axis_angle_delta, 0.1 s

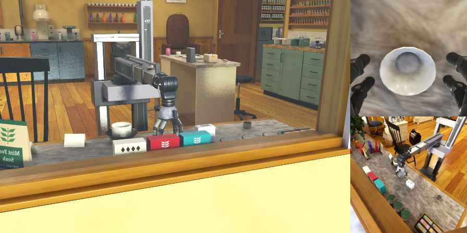R 776 27 37, 0 0 -100, -41 91 0, 104, tips 19 -60 147, 18 60 147, -18 60 147, -18 -60 147. Camera 2178 -479 537, -90 35 -26, 36 93 0

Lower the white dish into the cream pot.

gripper: 9.6; thumb: 0.0 0.8 0.0; index: 0.0 -0.4 0.0; middle: 0.0 -0.4 0.0; ring: 0.0 0.4 0.0
